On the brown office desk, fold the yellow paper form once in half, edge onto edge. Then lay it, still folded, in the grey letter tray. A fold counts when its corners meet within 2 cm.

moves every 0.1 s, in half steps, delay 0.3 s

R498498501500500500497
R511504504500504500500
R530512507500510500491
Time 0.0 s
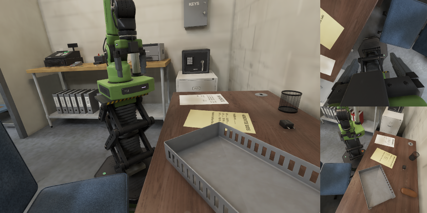C521 R470527415500600500419500442094e450430464

R556524509500516500500
R581532513500522500492
R595538515500526500500
R598540515499528498494
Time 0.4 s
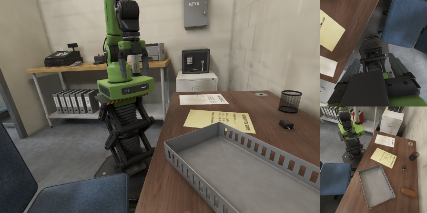C521 R475529416500600500416500446085e452430463

R596542516499528498500
R596540516499528498494
R598540515499528498500
R597540514499528498493
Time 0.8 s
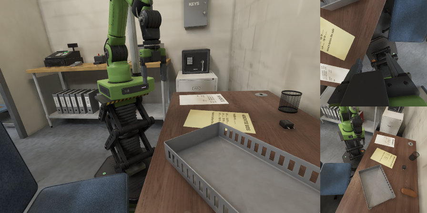C521 R495538419500600500407500462072e462435457

R595540515499526498500
R596540516499526498494
R596540516499528498500
R597540514499528498494
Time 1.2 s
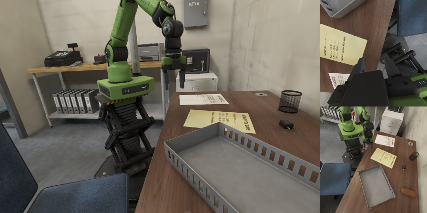C521 R515547422500600500402500482059e475443452

R597540514499528498500
R595542515499528498494
R590546515499528498500
R584552511499528498500
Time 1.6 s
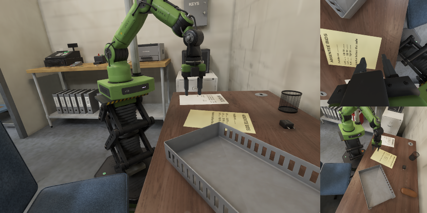C521 R536556425500600500400500502047e489456450

R570556509499522498500
R555558506497514499500
R540560504497510499500
R530564502499510498500
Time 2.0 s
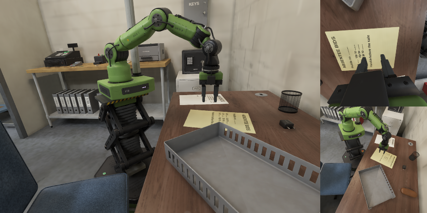C521 R557568429500600501403499524041e505478452

R521558503499508498500
R515546499499506498500
R509526500
hold
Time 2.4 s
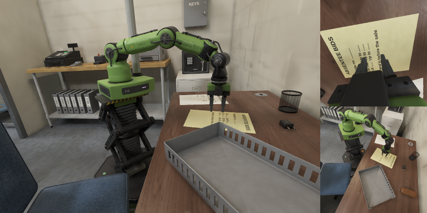C521 R564582430499600500405499531041e511496454

hold
hold
hold
hold
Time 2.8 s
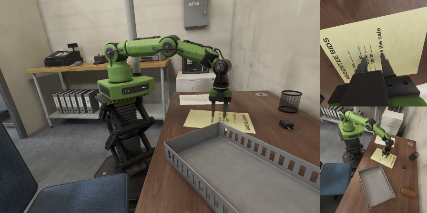C521 R566586430500600500405500532041e512501455

hold
R496494500
hold
R496496500
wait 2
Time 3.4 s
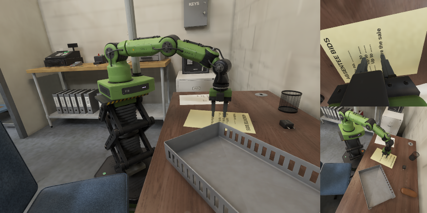C521 R566585429500600500405500532041e511501455

R496500502
R496512505
R493526508
R495528507
R497520504
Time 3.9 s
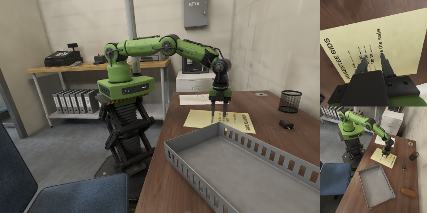C521 R565586430500600500405500532041e511501455

R498512501
hold
hold
R496508502
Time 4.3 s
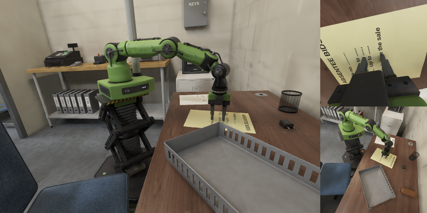C521 R565590430500600500405500532041e512504455

R496506502
hold
hold
R496506500500500500497
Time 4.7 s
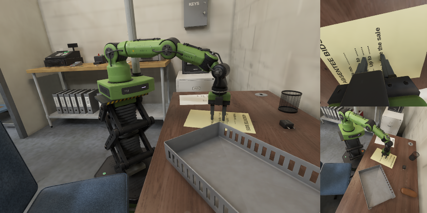C521 R565590430500600500405500532041e512504455

hold
R496506500500500500497
R496506500500500500497
R496504500500500500497
hold
R496506502500500500497
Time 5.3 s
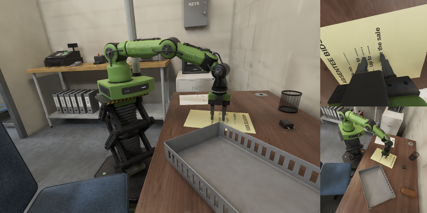C521 R565590430500600500405500532038e512504455

hold
hold
hold
R496506502500500500497
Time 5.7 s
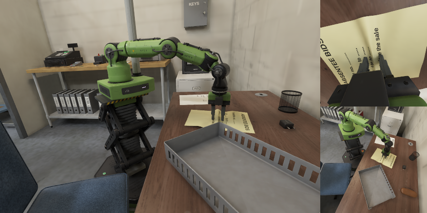C521 R565590430500600500405500532033e512504455

hold
hold
hold
R496506500500500500497
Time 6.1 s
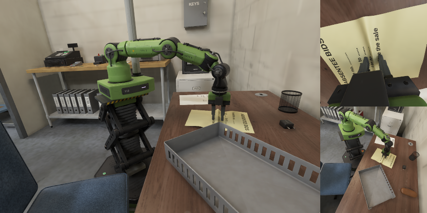C521 R565590430500600500405500532030e512504455

R496504502
R496506502500500500497
hold
R496506502500500500497
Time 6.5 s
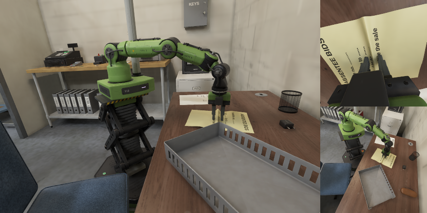C521 R565590430500600500405500532028e512504455

R496506500
hold
hold
R496504500500500500497
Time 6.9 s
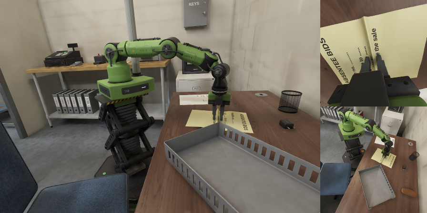C521 R565590431500600500405500532022e512504455

hold
R496506502
hold
R496506502500500500497
R496506500
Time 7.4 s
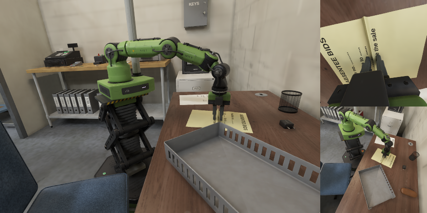C521 R565590430500600500405500532020e512504455

R497506499500500500497
hold
R496506500500500500497
hold
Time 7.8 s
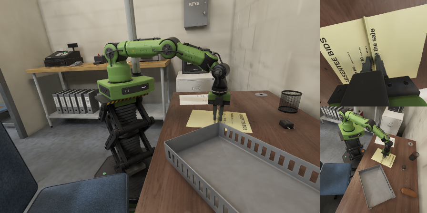C521 R565590430500600500405500532014e512504455

R496506502500500500494
R496504500500500500494
hold
R496506500
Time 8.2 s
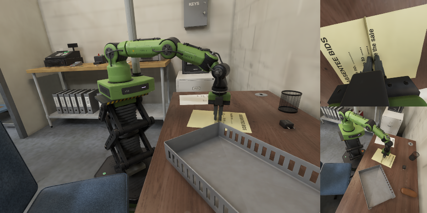C521 R565590430500600500405500532005e512504455

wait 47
R496506502
hold
hold
hold
R496506500
hold
hold
R496492500496500493500
R494476501495500485500
R490452503491500473500
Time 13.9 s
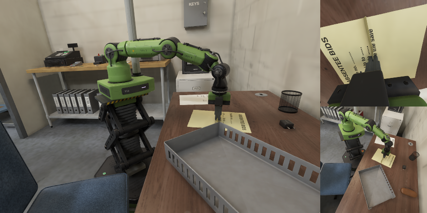C521 R565590430500600500405500532002e512504455

R488432504489500465500
R491424505488500463500
R496430502488500463500
R503438501488500463500
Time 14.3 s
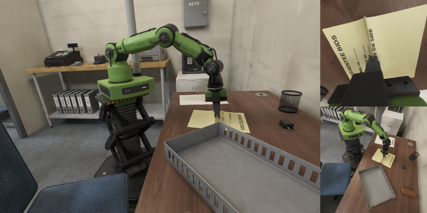C521 R564582431517598494407518532002e505483450

R505442497488500463500
R509444495488500463500
R511444495488500463500
R513446495488500463500
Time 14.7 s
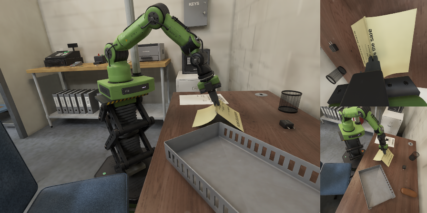C521 R564570431539591486414542529002e498471448

R515448495487500462500
R521456494487500462500
R526464489488500463500
R537480485488500463500
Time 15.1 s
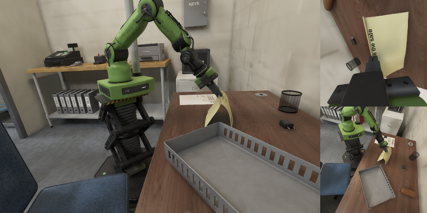C521 R567559430562576479428565524002e492463446

R544492484488500463500
R523510493488500468500
R490522503492500475500
R450530516496500488500
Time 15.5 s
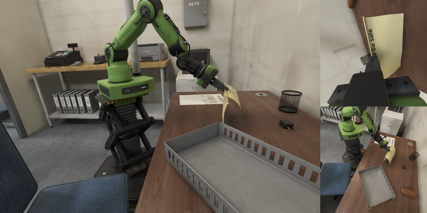C521 R575553427581552473451585517002e493468442

R423536526501500502500
R413544528505500513500
R418552528506500521500
R428562526510500529500
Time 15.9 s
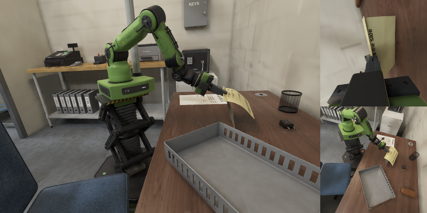C521 R570559429585543471460590514002e493474438

R437566521513500534500
R452562516512498537500
R466552513513498538500
R477544507513500538500
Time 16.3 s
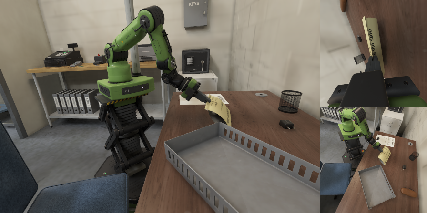C521 R554570434577558473445582519002e492475436

R482538505513502538500
R486532503512502537500
R490528503512500537500
R492522502513500538500
